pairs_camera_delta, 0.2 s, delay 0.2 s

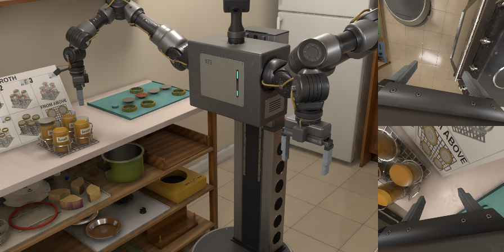R -482 -117 2018, 3 92 39, -30 -36 88, 80. L 307 97 1204, 4 92 39, 70 26 -66, 110. Base. Camera 801, -4 -92 -39

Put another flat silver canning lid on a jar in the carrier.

R: position x=+54 y=-18 z=+88 rotation rx=+0.3 ry=+0.1 rz=-0.3 | L: position x=+0 y=+0 z=+0 rotation rx=-0.1 ry=+0.0 rz=+0.0 | base forward=+0 left=+0 turn_left=+0.0
